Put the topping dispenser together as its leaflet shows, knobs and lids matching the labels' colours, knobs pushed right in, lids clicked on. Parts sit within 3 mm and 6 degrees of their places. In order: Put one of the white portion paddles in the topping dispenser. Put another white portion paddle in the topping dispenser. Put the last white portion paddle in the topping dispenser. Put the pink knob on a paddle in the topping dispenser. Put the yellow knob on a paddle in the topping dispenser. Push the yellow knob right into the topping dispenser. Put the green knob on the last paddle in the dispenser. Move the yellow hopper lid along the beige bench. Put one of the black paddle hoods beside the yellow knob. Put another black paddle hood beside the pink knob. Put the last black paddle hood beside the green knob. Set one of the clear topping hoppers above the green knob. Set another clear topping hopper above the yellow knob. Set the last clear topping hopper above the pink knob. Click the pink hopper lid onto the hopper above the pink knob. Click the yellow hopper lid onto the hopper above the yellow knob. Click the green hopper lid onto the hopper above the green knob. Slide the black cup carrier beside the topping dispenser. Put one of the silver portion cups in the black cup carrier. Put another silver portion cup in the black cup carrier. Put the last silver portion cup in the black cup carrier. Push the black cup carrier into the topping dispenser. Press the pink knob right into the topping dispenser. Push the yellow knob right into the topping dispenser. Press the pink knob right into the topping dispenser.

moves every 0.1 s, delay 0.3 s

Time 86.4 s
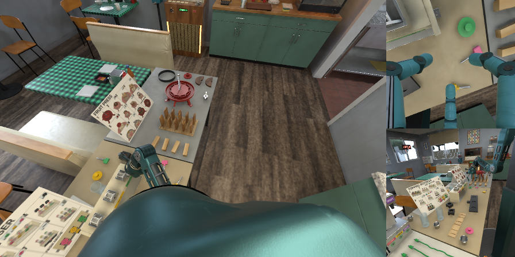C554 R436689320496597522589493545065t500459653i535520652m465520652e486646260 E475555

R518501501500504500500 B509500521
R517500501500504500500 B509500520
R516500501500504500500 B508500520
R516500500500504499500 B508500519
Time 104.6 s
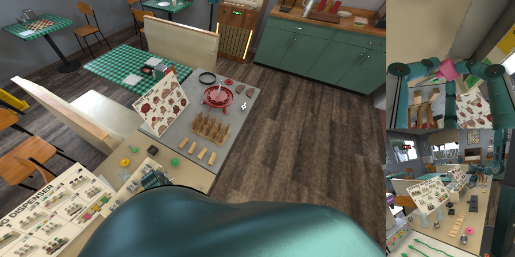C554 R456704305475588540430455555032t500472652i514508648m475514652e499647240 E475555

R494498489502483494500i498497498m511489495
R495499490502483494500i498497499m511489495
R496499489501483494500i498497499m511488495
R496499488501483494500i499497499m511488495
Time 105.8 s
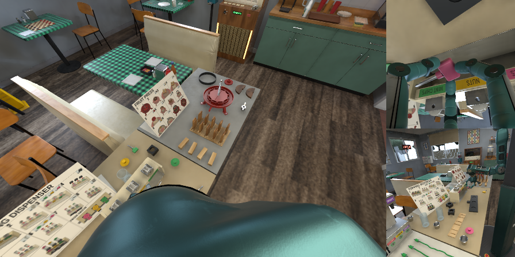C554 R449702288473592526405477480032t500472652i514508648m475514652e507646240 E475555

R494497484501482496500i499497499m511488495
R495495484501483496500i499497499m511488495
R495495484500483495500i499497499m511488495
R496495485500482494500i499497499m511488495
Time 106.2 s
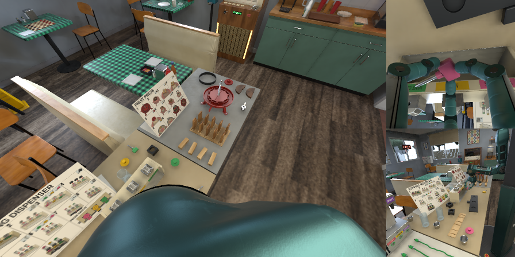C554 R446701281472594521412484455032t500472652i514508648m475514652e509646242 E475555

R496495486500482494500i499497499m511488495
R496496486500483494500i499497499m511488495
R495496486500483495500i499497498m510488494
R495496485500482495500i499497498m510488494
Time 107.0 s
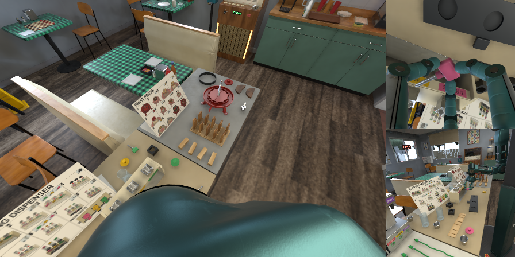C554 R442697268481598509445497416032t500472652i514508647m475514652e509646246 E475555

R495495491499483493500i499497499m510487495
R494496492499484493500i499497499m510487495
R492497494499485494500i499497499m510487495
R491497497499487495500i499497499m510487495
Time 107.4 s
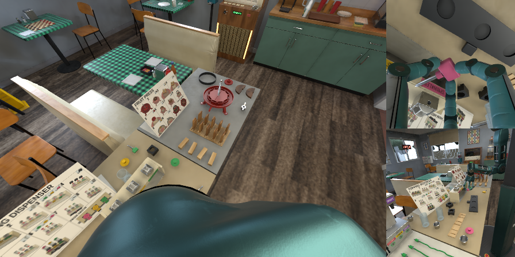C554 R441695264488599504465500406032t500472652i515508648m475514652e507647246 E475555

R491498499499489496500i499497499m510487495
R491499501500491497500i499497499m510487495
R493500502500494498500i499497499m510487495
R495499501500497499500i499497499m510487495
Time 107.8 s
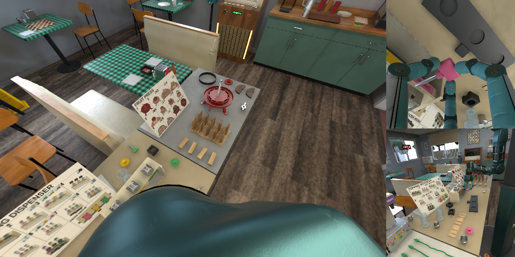C554 R438694261497600501487501401032t500472652i514508648m475514652e502647247 E475555

Ri499497499m510487495
R499500500i499497499m510487495
R500500500500500500500i499497499m510487495
R500500500i499497499m510487495
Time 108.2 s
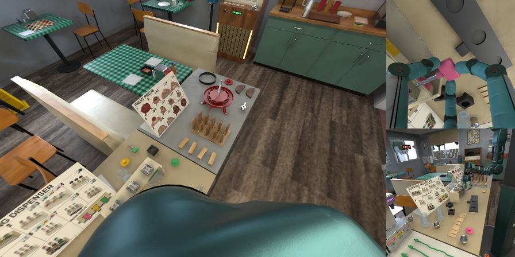C554 R435693261501600501497501400032t500472652i514508648m475514652e499647246 E475555

Ri499497499m510487495
R498500501i499497499m510487495
R497500502i499497499m510487495
R496499502500499500500i499497499m510487495
R495499503i499497499m510487495
R495499503i500497499m510487495
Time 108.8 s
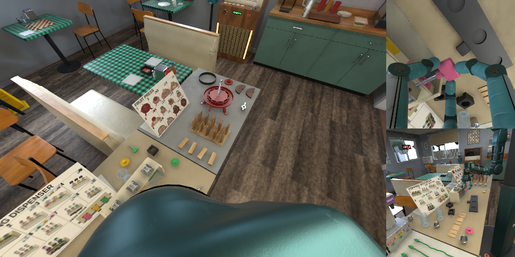C554 R434693262501600501497501400032t500472652i514508648m475514652e498647246 E475555

R496500503i500497499m510487495
R496500503i500497499m510488495
R496499503i499497499m510488495
R497499502i499497499m510488495
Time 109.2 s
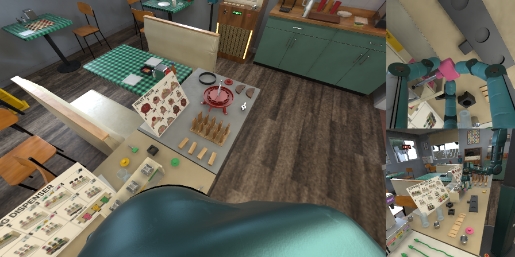C554 R432693263501600501498501400032t500472652i515508647m475514652e496648246 E475555

R497499501i500497499m510488495
R497499502i500497499m510488495
R497499502i500497499m510488495
R498499502i500497499m510488495
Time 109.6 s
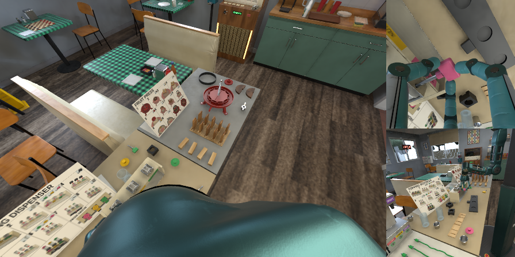C554 R431693264501600501498501400032t500472652i515508647m475514652e495648246 E475555

R498500501i500497500m510488495
R499500500i500497500m510488495
Ri500497500m511488495
Ri500496499m510488495
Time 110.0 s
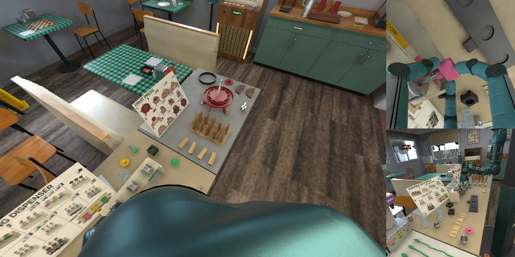C554 R430693265501600501498501400033t500472652i515508647m475514652e493648246 E475555

Ri500496499m510488495
Ri500496499m511488495
R499500501i500497499m511488495
R497500503i500497499m511488495
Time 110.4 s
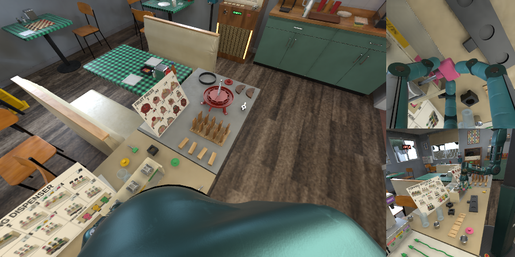C554 R430693264501600501498501400033t500472652i515508648m475514652e493648246 E475555

R494501504i500497499m511488495
R493501504i500497499m511488495
R494500504i500496500m511488495
R495500504t499511496i500497500m511488495
R495500503t499511496i500497500m511488495
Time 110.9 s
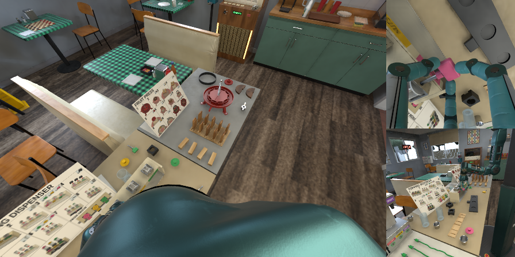C554 R428693266501600501498501400032t500472652i515508647m475514652e491648246 E475555

R495500503t499511496i500496499m511488495
R494499503t499511496i500496499m511488495
R494499503t499511496i500496499m511488495
R495500503t499511496i500496499m511488494
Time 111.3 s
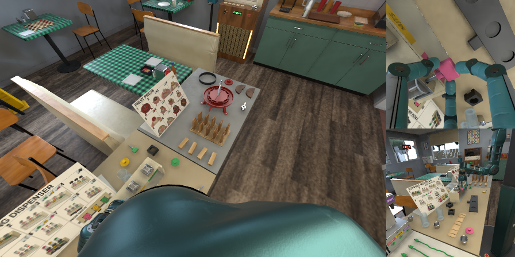C554 R426693267501600501498501400032t500472652i515508648m475514652e490647246 E475555

R496500503t499511496i500497499m511488494
R496499502t499511496i501497499m511488494
R495499502t499510496i501497499m510488495
R496501501i501496500m510488495
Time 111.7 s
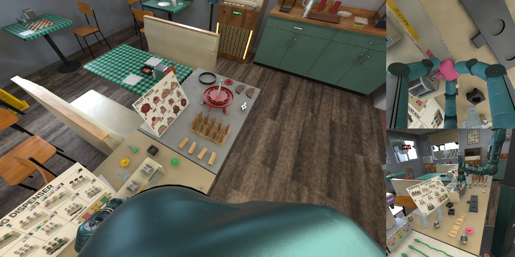C554 R423693268501600501498501400032t500472652i514508647m475514652e487647246 E475555

R497501501i500496500m510488495
Rt499510497i500496500m511488495
R499500500t499510497i500496500m511488495
Rt499510497i501496500m511488495
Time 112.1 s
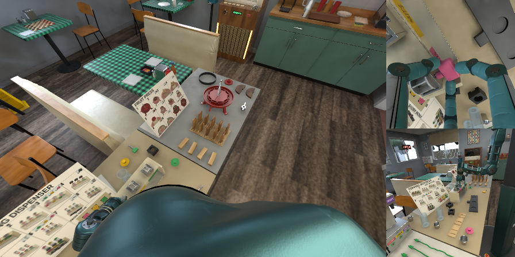C554 R422693269501600501498501400032t500472652i515508647m475514652e485647247 E475555

Rt499511496i501496499m510488495
Rt499511496i501496499m510488495
Rt499511496i501496499m510488495
Ri501496500m510488495
R499500500i501496500m510488495
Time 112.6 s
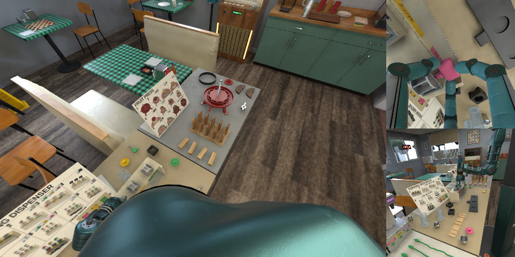C554 R421693269501600501498501400032t500472652i515508647m475514652e485647247 E475555

R498500501i501496500m510488495
Rt499510496i501496499m510488495
R498500501t499510496i501496499m510488495
R497500501t499510497i501496499m510488495
R497501501t499510497i501496500m510488495
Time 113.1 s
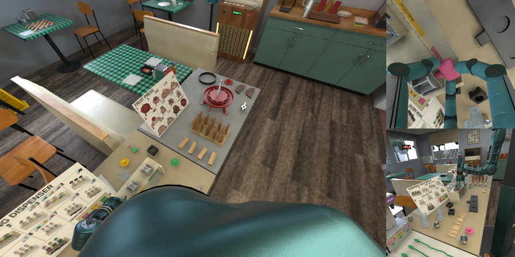C554 R421693270501600501498501400032t500472652i515508648m475514652e484647247 E475555

Rt499510497i501496500m510488495
Rt499510497i501496500m510488495
Rt499510496i501496499m510488495
Rt499510496i501495499m510488495
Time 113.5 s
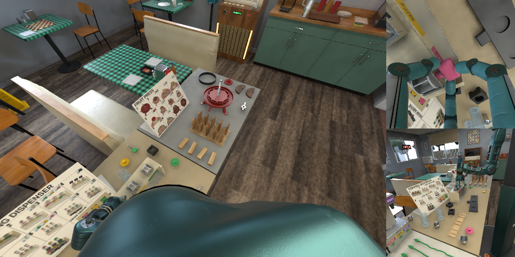C554 R420693270501600501498501400033t500472652i515509648m475514652e483647247 E475555

Rt499510496i501495499m510488495
Rt499510497i501496500m510488495
R498501500t499510497i501496500m510488495
R499501499t499510497i501496500m510488495
R500501499t499510497i501495500m510488495
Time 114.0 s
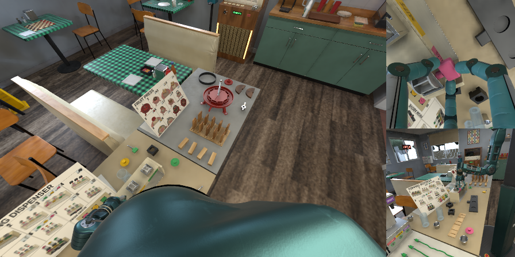C554 R420693270501600501498501400033t500472652i515509647m475514652e483647247 E475555

R501501499i501495500m510488495
R501501498t499511496i501495499m510488495
Rt499511496i501496499m510488495
R501501499t499511496i501496499m510488495
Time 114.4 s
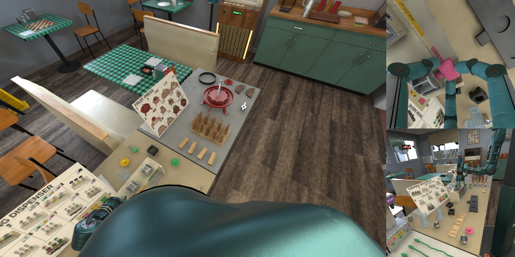C554 R421693270501600501498501400033t500472652i515509648m475514652e484647247 E475555

Rt499511496i502496500m510488495
Rt499511496i502496500m510488495
Rt499508497i501497500m508491496
Rt500503499i500499500m503497499
Rt500499500i501500500m499500500
Rt500499500i501501500m499501500
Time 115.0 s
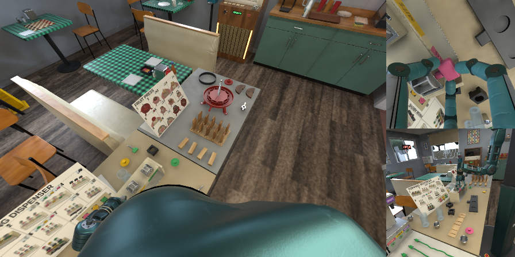C554 R421693269500600501498501400033t500471652i515508647m475514652e485647247 E475555

Rt500498500i502501500m498501500
Rt500498500i503502500m498501500
R500500500t500495500i507504502m496503500
Rt500495500i510506503
Rt500497500i510506504
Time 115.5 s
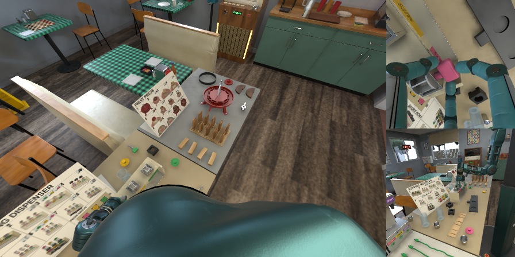C554 R421693269501600501498501400037t500469653i516509647m473515652e485647247 E475555

Ri508505503
Rt500501500i505503502
Ri503502501
Ri502501501
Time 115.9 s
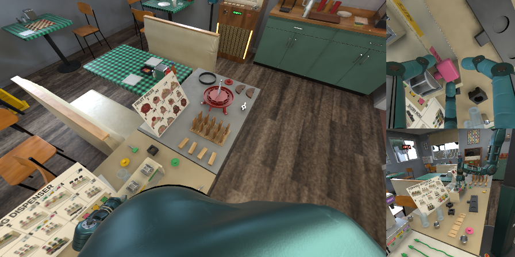C554 R421693269501600501498501400050t500464653i526515651m470518652e485647247 E475555

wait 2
R500497500
R501494500t500499500i501501500m499500500
R502491500500500501500
R505489500500501501500t500498500i502501500m498501500
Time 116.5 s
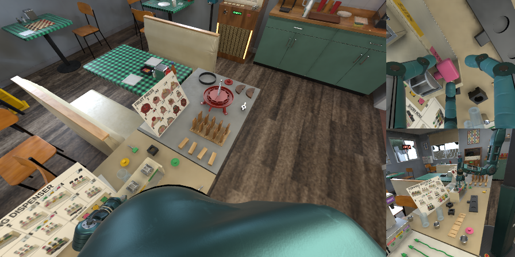C554 R421693269501600501498501400053t500465653i530517653m469518652e485647247 E475555

R512489502501504501500
R520492504501507501500t500498500i502501500m498501500
R529498506500511501500t500498500i502501500
R537504508499513500500t500498500i502501500m498501500
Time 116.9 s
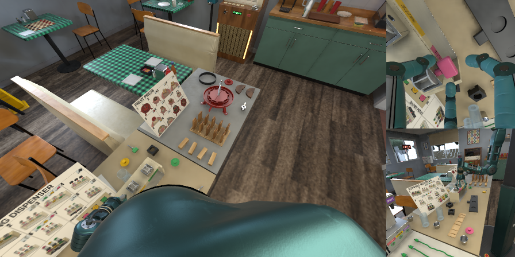C554 R422689269500600501497501400055t500464653i531518653m469518652e486647247 E475555

R538506509499515500500i502501500
R535507509499516500500t500499500
R532509509500516500500
R529511508500516499500t500499500
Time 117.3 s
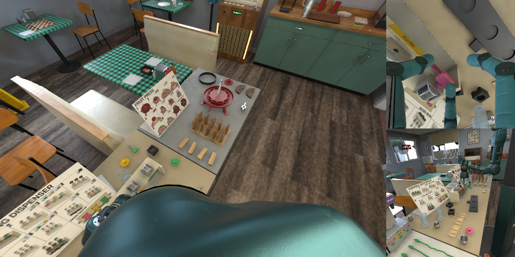C554 R434688272498600501483501401060t500462653i533519653m467519652e495648246 E475555

R526513508500517499500
R524514509500517499500
R523513510500516499500
R524511510500516499500
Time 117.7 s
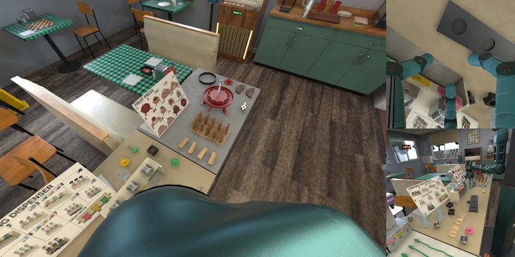C554 R448692275498600500460500408062t500461653i534520653m466520652e504647244 E475555

R523511510500517499500
R523511511500517499500
R523511510500516499500
R523511508500516499500
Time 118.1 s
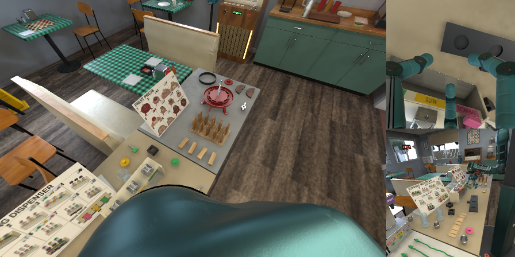C554 R460698280499600500436500423063t500460653i534520653m466520652e509646239 E475555

R521510508500516500500
R520509508501517500500
R518509507501517499500
R518509506500516499500t500499500i501501500m499501500
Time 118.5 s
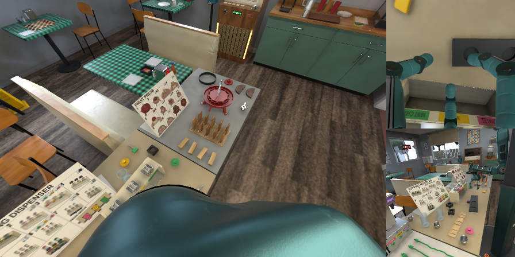C554 R468702284500600500421500439063t500460653i534520653m466520652e509646236 E475555

R518509507500516500500
R519508508500516500500
R519508509500517499500
R519508509501517499500
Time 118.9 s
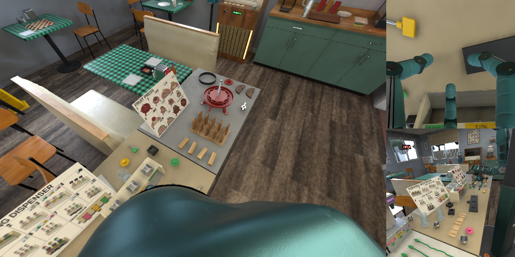C554 R477706287500600500408500461063t500460653i534520653m466520652e507646233 E475555

R518509508501516499500
R516509507500516500500
R515508507500516500500
R515507508500517499500
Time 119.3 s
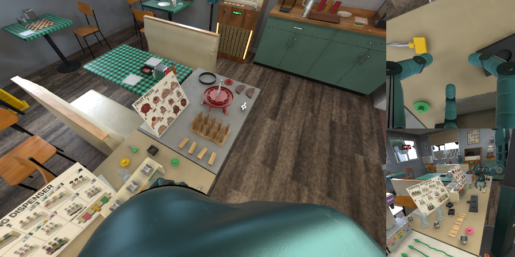C554 R485710290500600500401500485065t500459653i535520653m465520652e503646233 E475555

R515508507500517499500
R515508506500516499500
R513507506500514500500
R511505506500512500500
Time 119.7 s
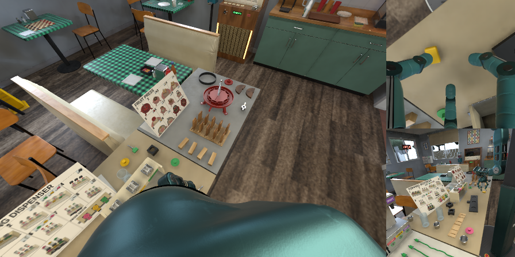C554 R492714294500600500400500509065t500459653i535520653m465520652e499647235 E475555

R508503504500509499500
R505503502500505499500
hold
hold
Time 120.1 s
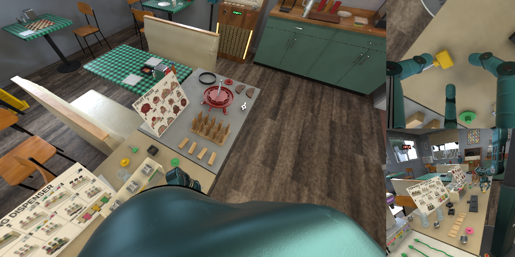C554 R497717296500600500405500530065t500459653i535520653m465520652e496647239 E475555

hold
R501502499
R502506498t500501500
R502510497500501500500
R501512498i499499500m501499500
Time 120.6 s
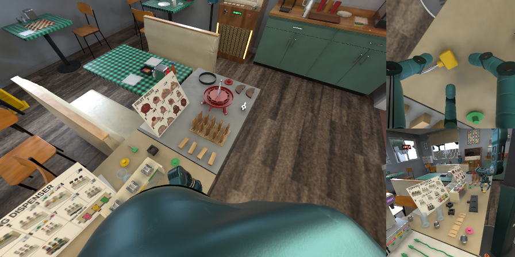C554 R499718297500600500406500535065t500459653i535520653m465520652e496647240 E475555

R500512499t500501500
R500511500
R500508500
R500505500
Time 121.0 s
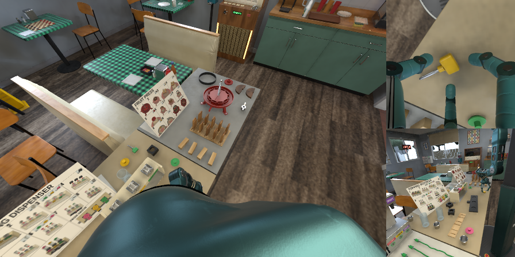C554 R499721296500600500406500535064t500460653i535520653m465520652e496647240 E475555

R500503500
hold
hold
hold
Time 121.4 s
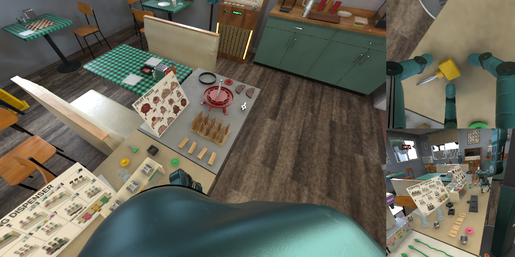C554 R499725296500600500406500535062t500461653i534520653m466520652e495647241 E475555

Rt500506500i495497500m505497500
Rt500512500i490494500m510494500
Rt500512500i489494500m510494500
Rt500503499i496497499m504498499
Rt500506498i492495497m508495497
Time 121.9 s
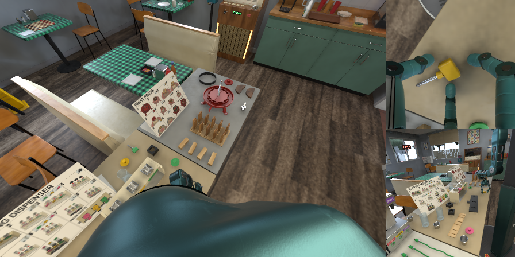C554 R499725296500600500406500535057t500463653i532519653m468519652e495647241 E475555

Rt500510496i488493495m513492495
Rt500512496i488493495m513492495
Rt500512496i491495496m513492495
Ri496498498
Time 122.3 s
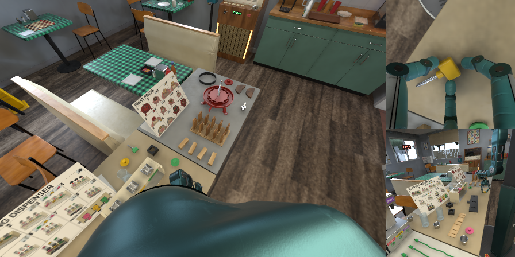C554 R499725296500600500406500535040t500471652i523513651m474515652e495647241 E475555

Ri497498499m513492495
Rm513492495
R499498500
R499497500
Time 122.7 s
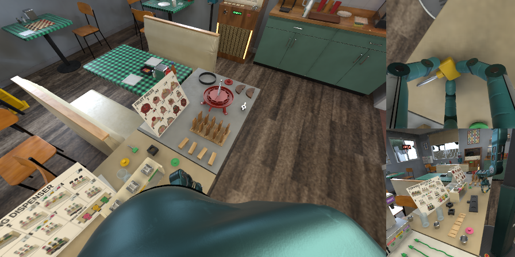C554 R499725296500600500406500535033t500472652i516509649m475514652e495647241 E475555

R499494500500499500500
R498489500
R495485500500496500500
R492484498500492500500
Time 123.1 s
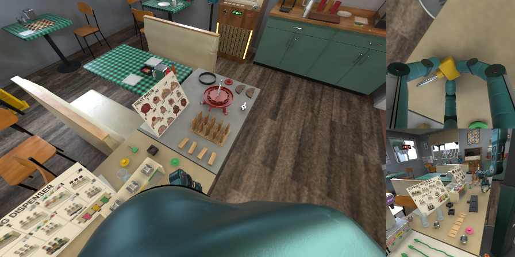C554 R499724296500600500406500535033t500472652i516509649m475514652e496647240 E475555

R489484497500489500500i497497498m513491495
R486487495500486500500m513491495
R484489495500484500500i497497498m513491495
R483490495500483501500m513491495
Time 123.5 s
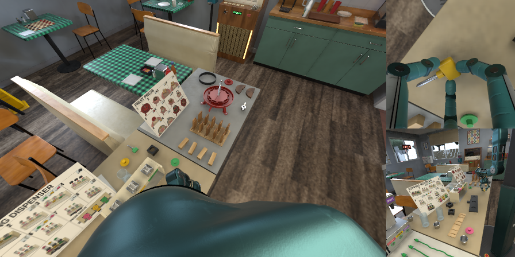C554 R496718295500600500404500527033t500472652i516509649m475514652e496647238 E475555

R483490495500483501500i497497499m513491495
R484489495500483500500i497497499m512491495
R486489495500483500500i497497498m512490494
R486491494500483501500i497497498m512490494
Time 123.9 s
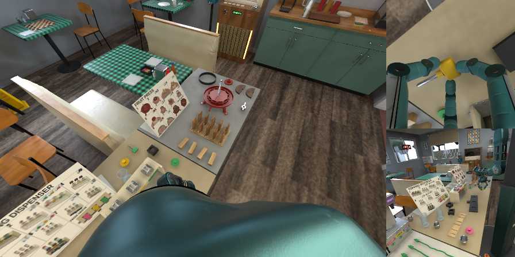C554 R489713293500600500400500504033t500472652i516509649m475514652e499647235 E475555

R486492494499483501500i497497498m512490495
R486492494499484500500i497497499m512490495
R486491494500484500500i497497499m512490495
R486491494500483500500i497497498m512490494
